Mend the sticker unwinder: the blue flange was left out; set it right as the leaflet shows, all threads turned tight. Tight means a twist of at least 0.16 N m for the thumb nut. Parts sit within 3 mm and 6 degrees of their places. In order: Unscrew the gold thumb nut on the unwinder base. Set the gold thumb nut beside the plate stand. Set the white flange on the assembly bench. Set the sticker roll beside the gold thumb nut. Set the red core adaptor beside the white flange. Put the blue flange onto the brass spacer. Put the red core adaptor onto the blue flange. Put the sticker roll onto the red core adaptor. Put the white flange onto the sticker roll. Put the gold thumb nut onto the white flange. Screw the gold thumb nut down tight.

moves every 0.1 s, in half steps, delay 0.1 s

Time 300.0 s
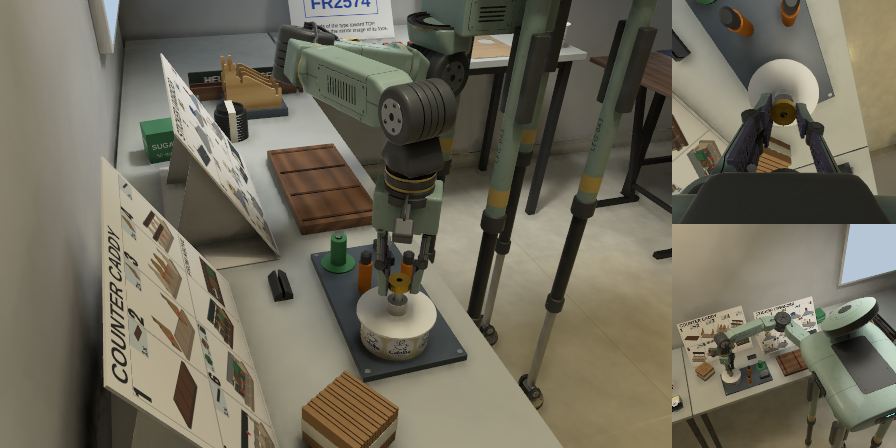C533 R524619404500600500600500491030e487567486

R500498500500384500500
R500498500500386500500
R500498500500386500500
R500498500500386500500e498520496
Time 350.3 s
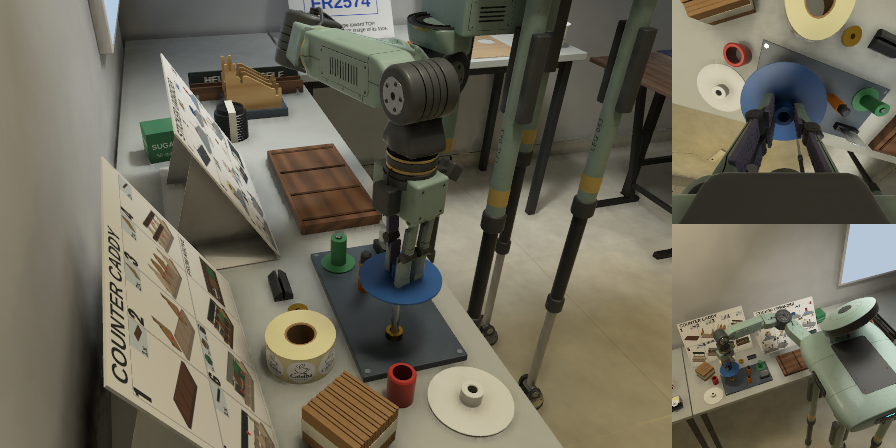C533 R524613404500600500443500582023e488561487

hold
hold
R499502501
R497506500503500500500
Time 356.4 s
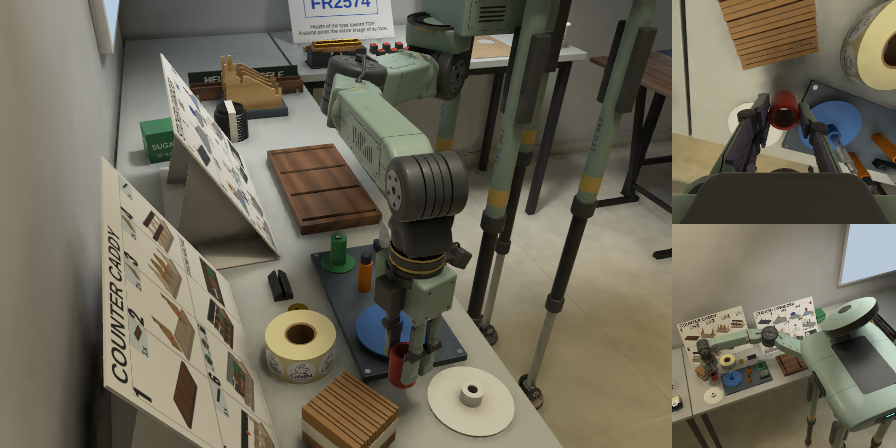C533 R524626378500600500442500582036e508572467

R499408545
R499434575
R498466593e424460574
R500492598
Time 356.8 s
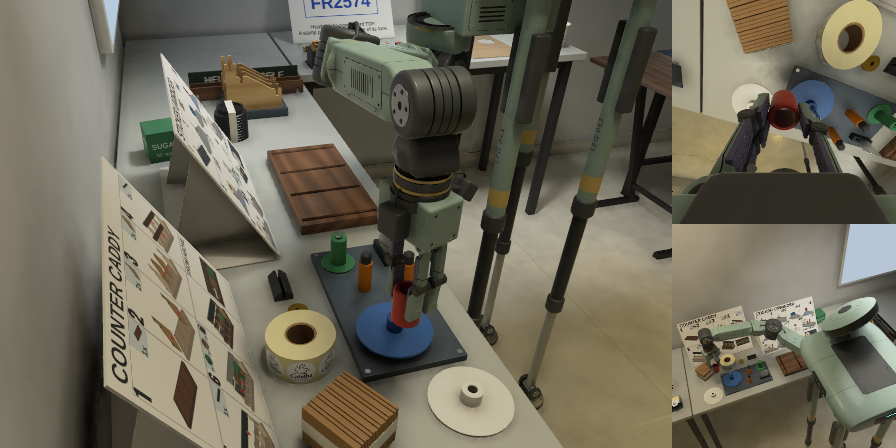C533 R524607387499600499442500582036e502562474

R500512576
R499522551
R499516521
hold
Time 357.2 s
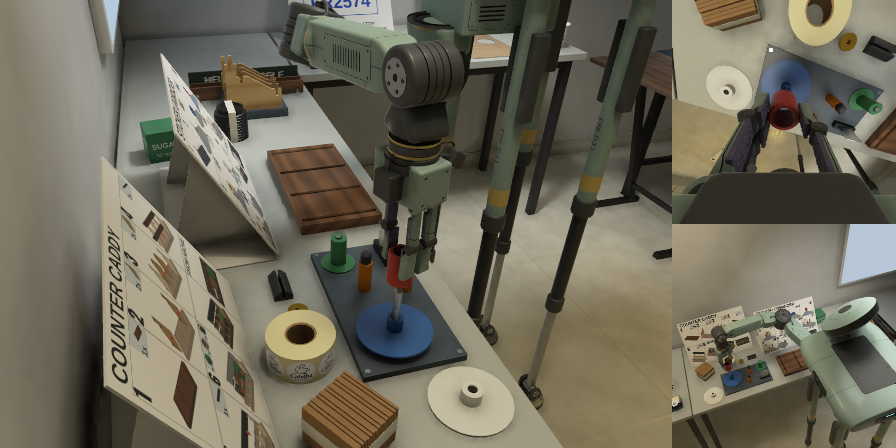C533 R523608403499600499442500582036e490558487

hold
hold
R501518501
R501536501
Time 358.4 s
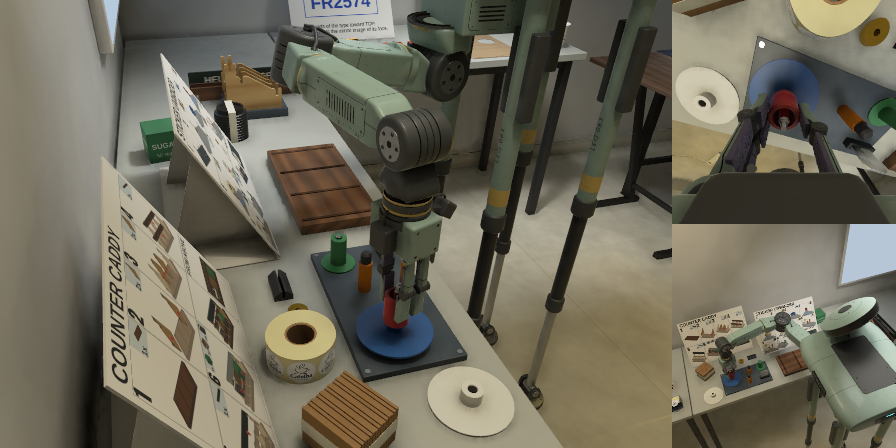C533 R524628404500600500442500582036e486567487

R500520500
R500516500
R500510500
hold
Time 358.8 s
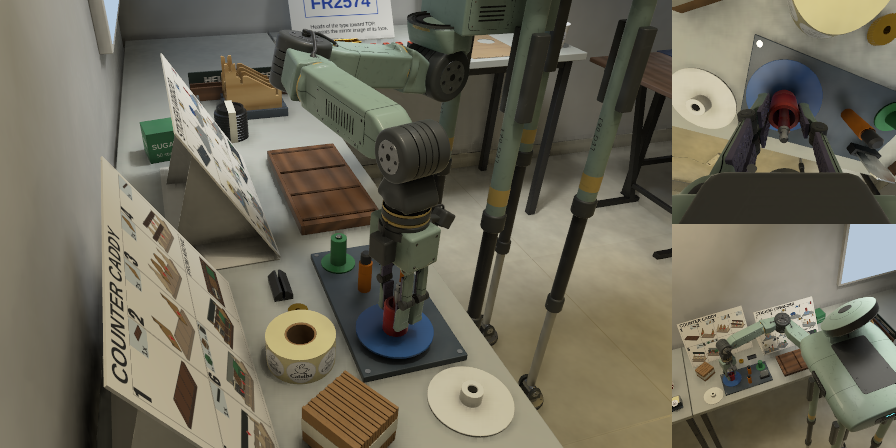C533 R524632404500600500442501582036e486569487

hold
R500504500500500500515
hold
hold
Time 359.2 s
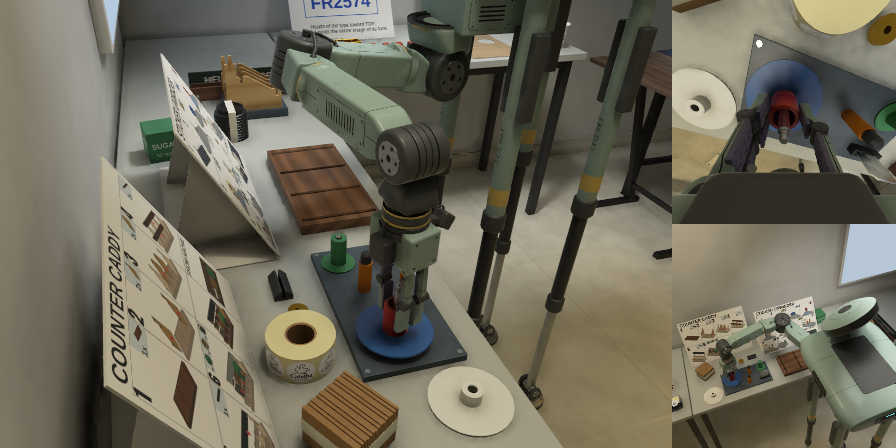C533 R524632404500600500442500582041e486569487

R500498500
hold
hold
R500486500
R500464500
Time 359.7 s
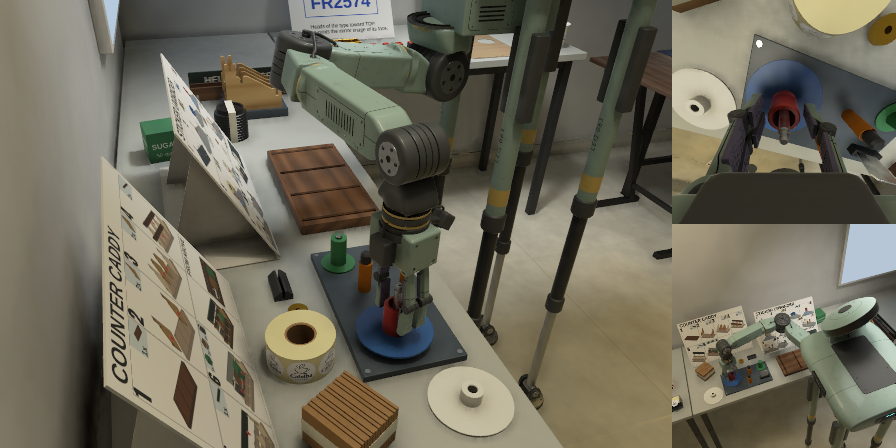C533 R524632404500600500442500582051e486570487

R500440500
R500424500
R491424498500500500540
R473442494500500500540
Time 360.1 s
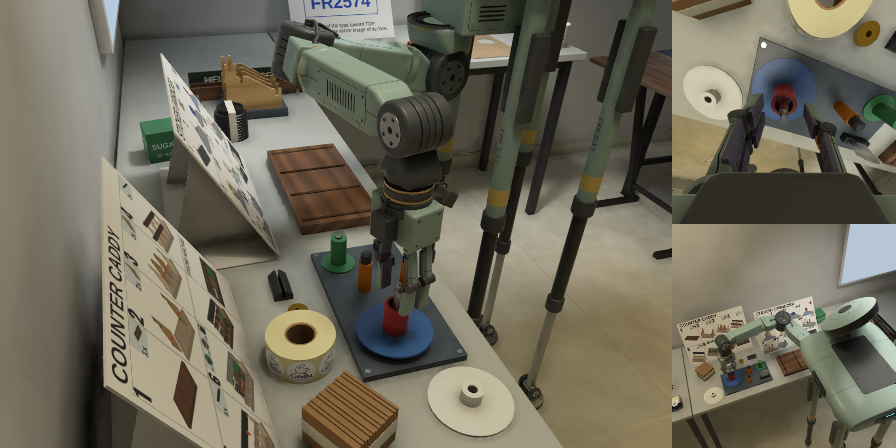C533 R524621404500600499442501582051e487564487

R447464487500500500540
R423486480501500501540
R408498475500500500540
R403506475500500500540
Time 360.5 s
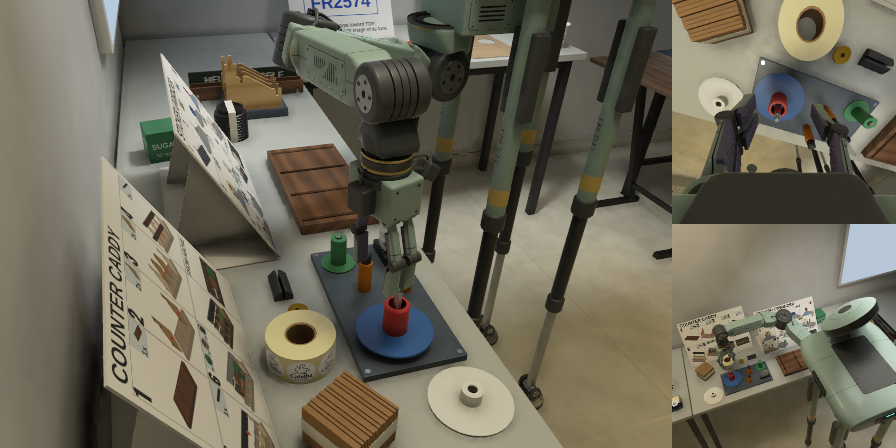C533 R513612402500600499442501582074e487562488

R409520478500500500537
R419542479
R437564483
R464576489
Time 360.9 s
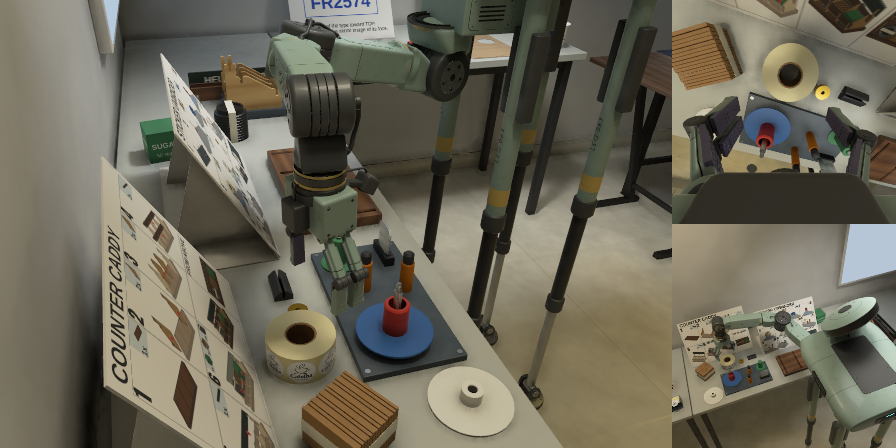C533 R494616397501600500442501582109e487566487

R486570495
R496552499
R500528500
R501512501
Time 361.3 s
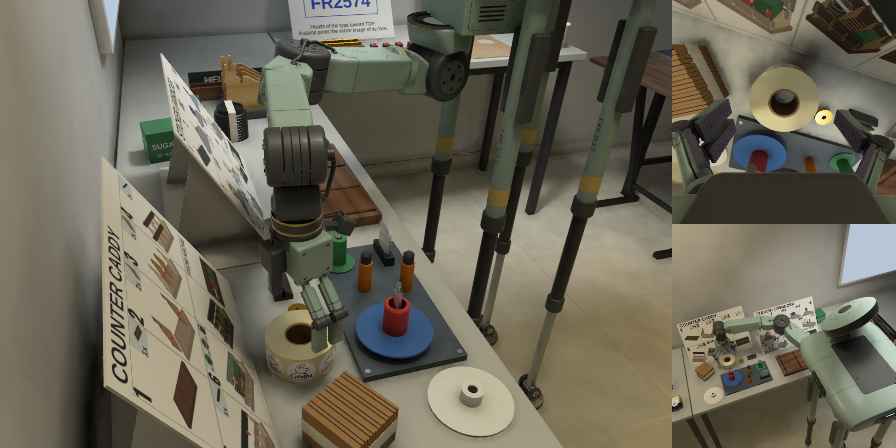C533 R489630396501600500442501581119e485573486

hold
hold
hold
R500522500
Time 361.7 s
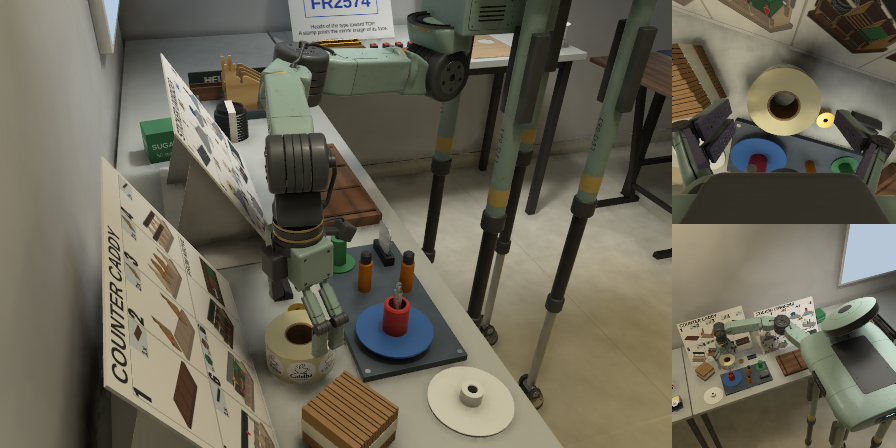C533 R489632396500600500442501581120e485574486

R500542500501500501500
R500552500
R501542499500500500468
R500524500
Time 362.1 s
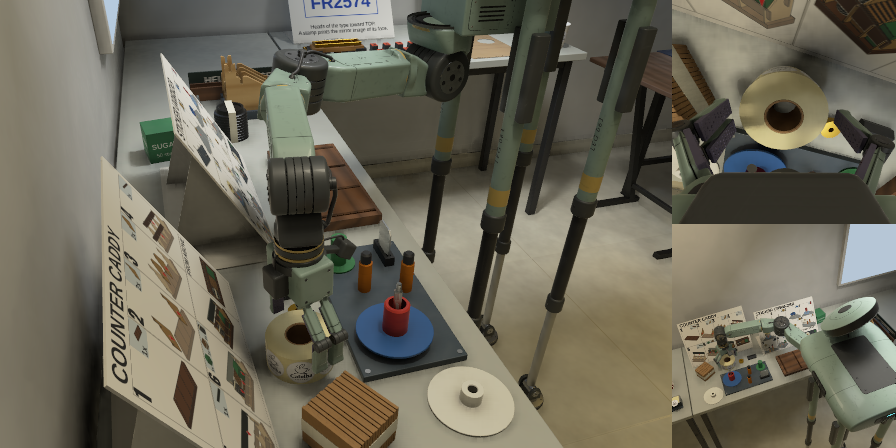C533 R489640396500600500442500582119e484577486

hold
R500502500
hold
hold
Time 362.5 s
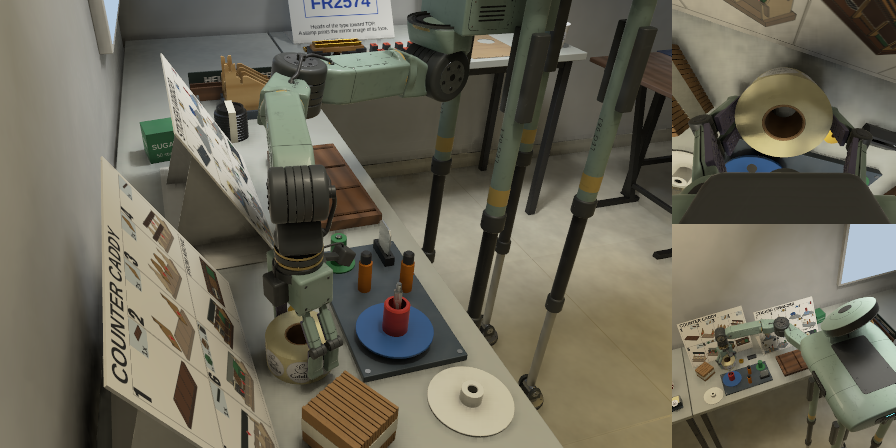C533 R489642396500600500442500582099e484579486

R500482500
R500460500
R500432500
R503412500
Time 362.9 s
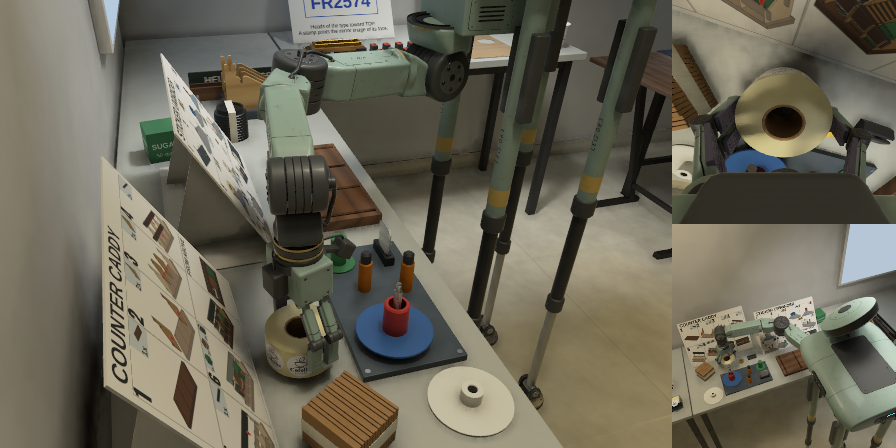C533 R489637396500600500442500582099e484577486

R507402501
R519398504
R544412511
R570428518
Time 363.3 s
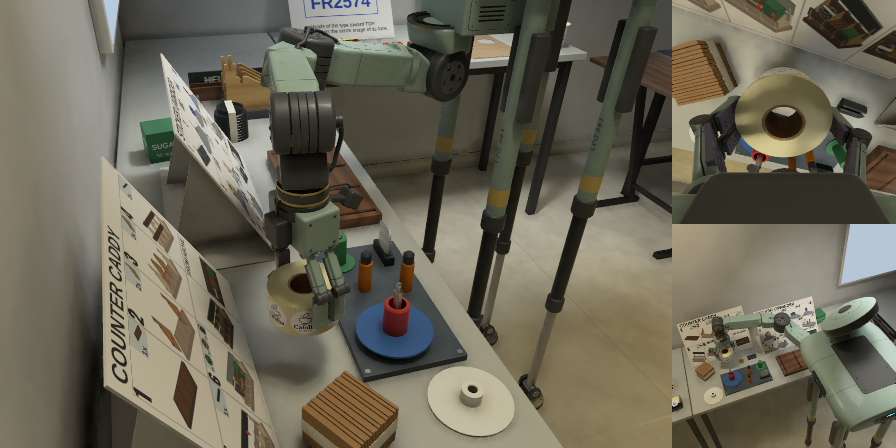C533 R492617396500600500442500582099e487568486

R589458522
R597480525
R599496526e506480505
R590502523
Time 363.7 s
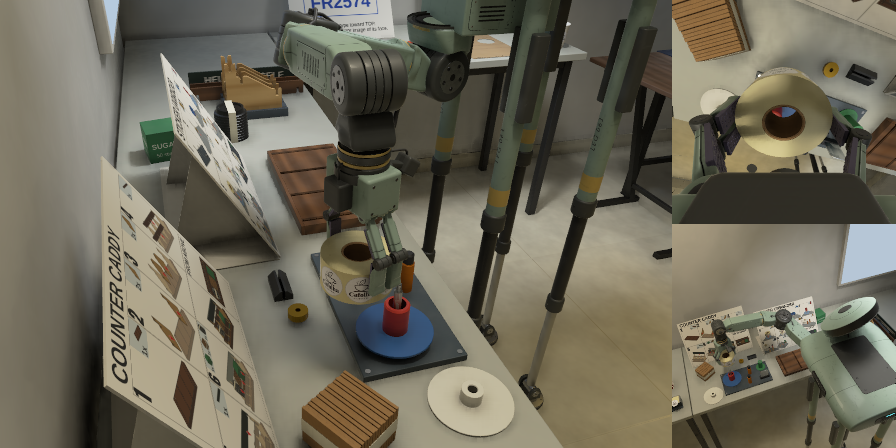C533 R511609401499600500442500582099e488561488

R567510516
R540518510
R517514505
hold
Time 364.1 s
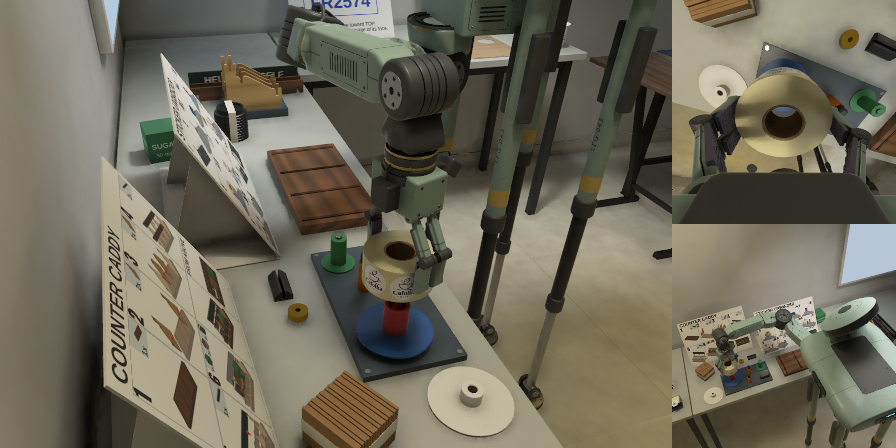C533 R523612404500600500442500582099e489560487

hold
hold
R499518499
R500536500
R499546501
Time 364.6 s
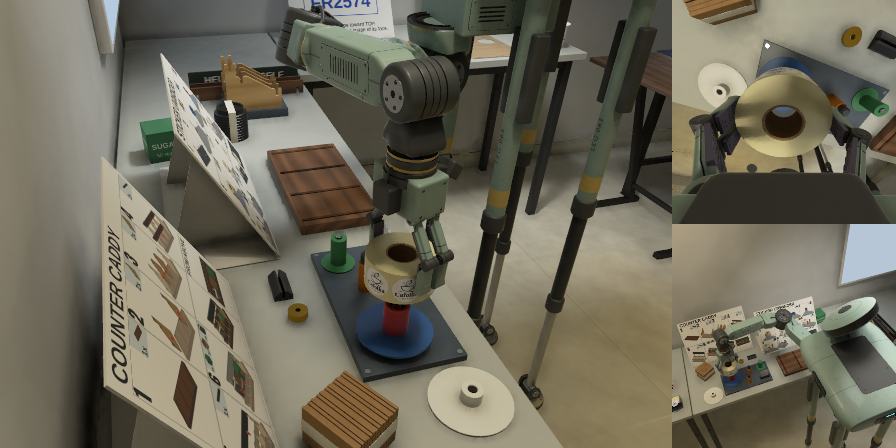C533 R524613404500600500442500582099e489561487

R499546501
R500538500
R500528500
R501528501
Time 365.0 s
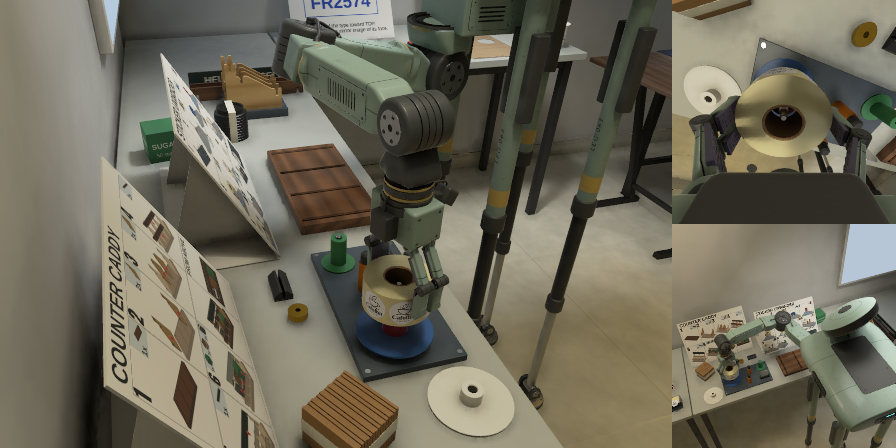C533 R523623404500600500442500582099e487565487

R500536500
R500538500499500501500
R500538500
R500528500
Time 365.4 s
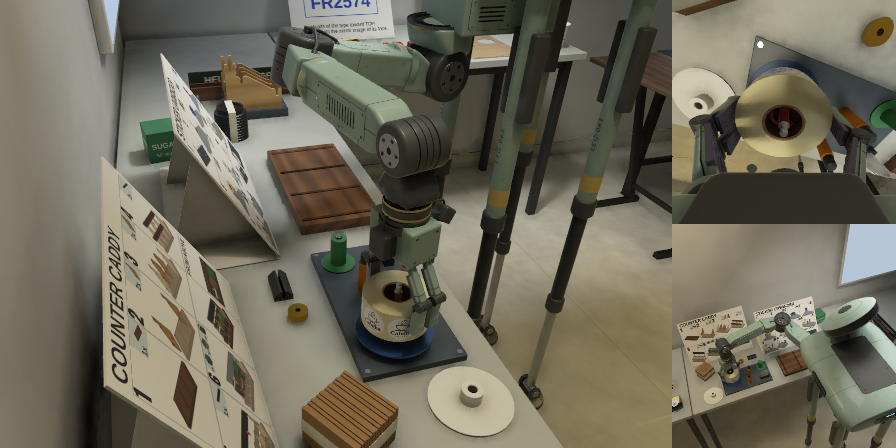C533 R524630404500600500442500582099e486568487

R500518500
hold
hold
hold
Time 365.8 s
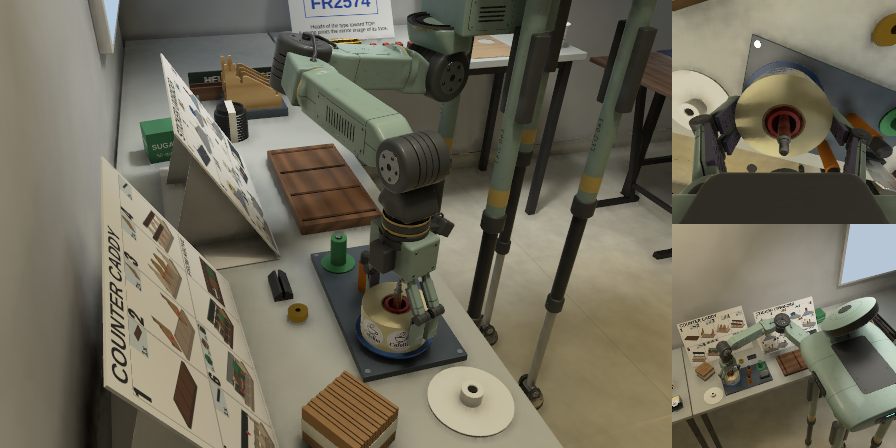C533 R524635404499600499442500582099e486570486

R500504500500500500514
hold
hold
hold
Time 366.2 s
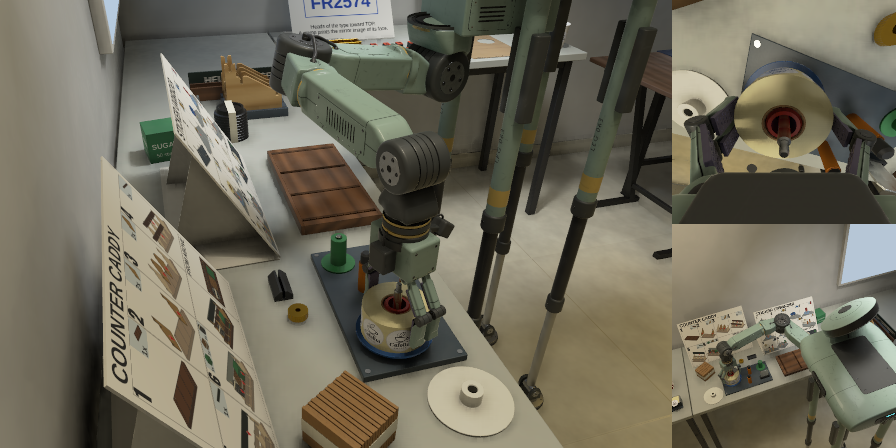C533 R524635404499600499442500582107e486571486

hold
hold
R500496500
R500476500
R500452500
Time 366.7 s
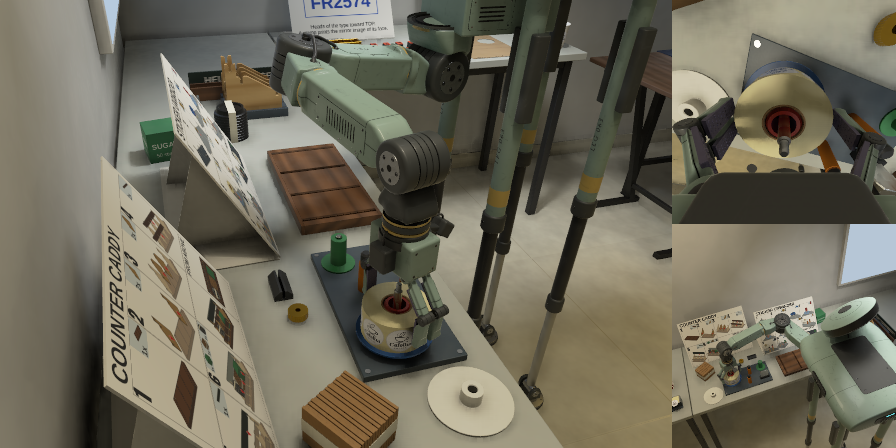C533 R524635404499600499442500582113e486571486

R500430500
R501422499500500500460
R512434487501500499460
R527454471501500499460
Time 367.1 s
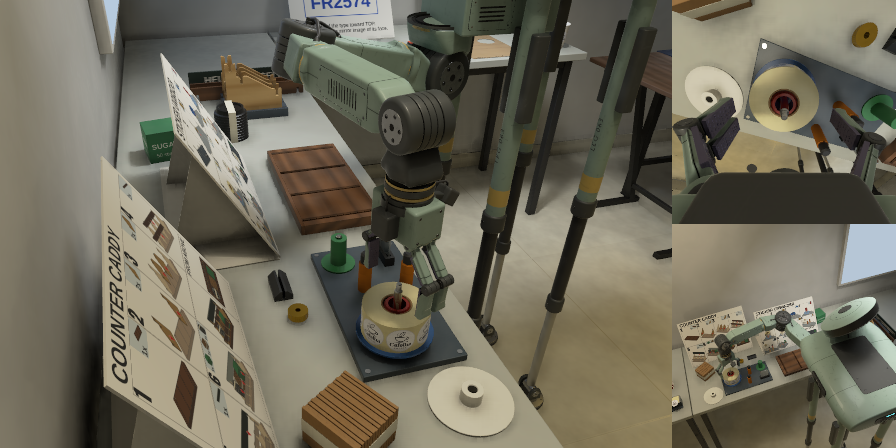C533 R524620404500600499442501582111e487565487

R545476449500500500460
R557490433499500501460
R565498427500500500460
R565506427500500500460
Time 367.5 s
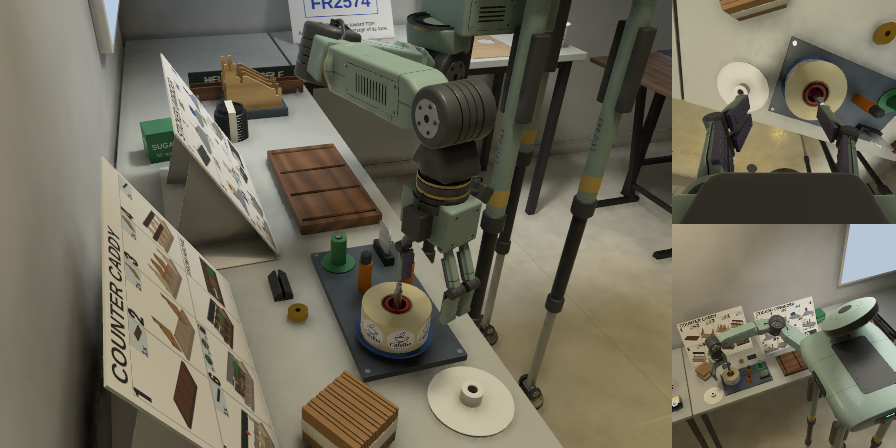C533 R534615392500600500442500582080e497563478

R560524430
R554546438499500501500
R538568456
R519574477
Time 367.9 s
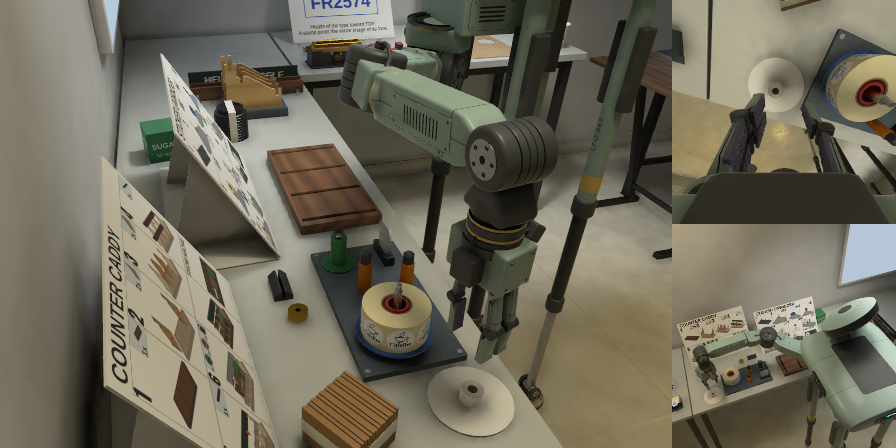C533 R546621379500600501442500582044e515568464

R505562488
R503542497
R500522500
hold
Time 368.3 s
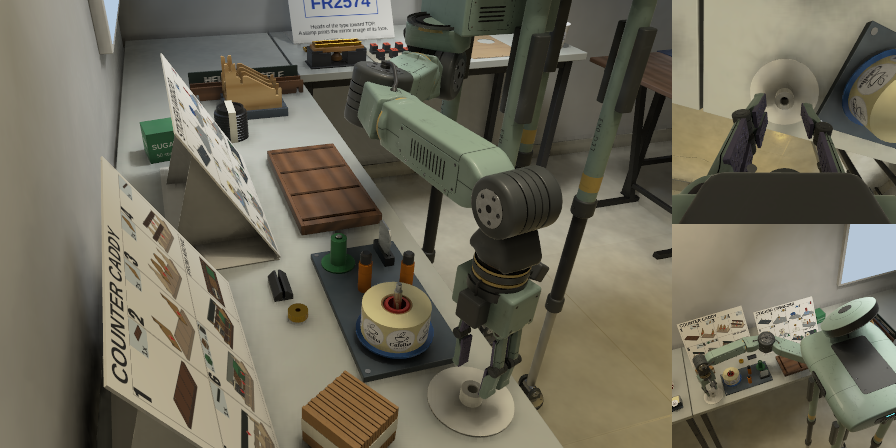C533 R547633377500600500442500582044e517574462

hold
hold
R500518500
R500538500
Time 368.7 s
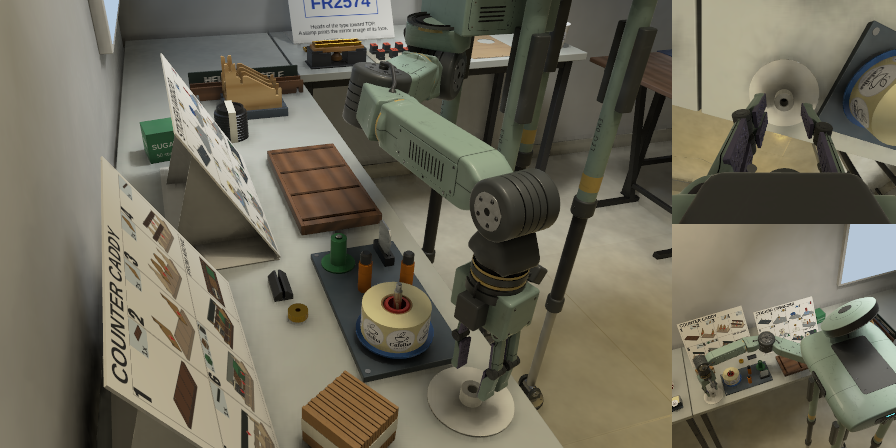C533 R547633377500600500442500582044e517575462

R499548501
R500542500500500500474
R500526500
R500510500
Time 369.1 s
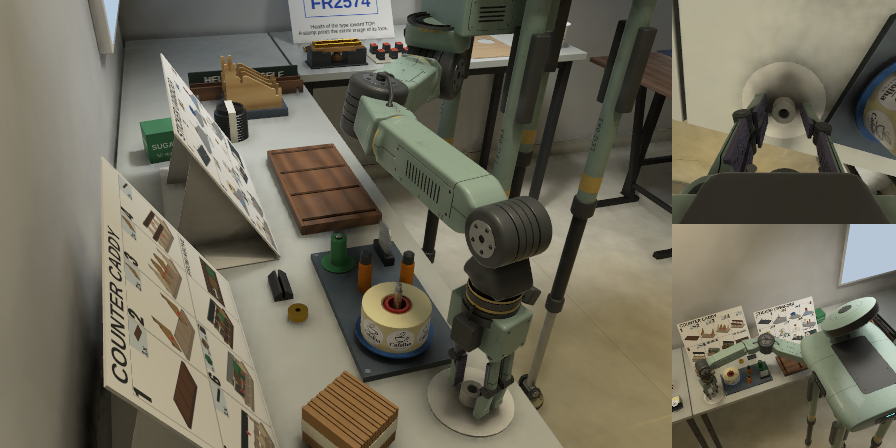C533 R547643377500600500442500582041e516579462

hold
hold
R500482500
R500460500
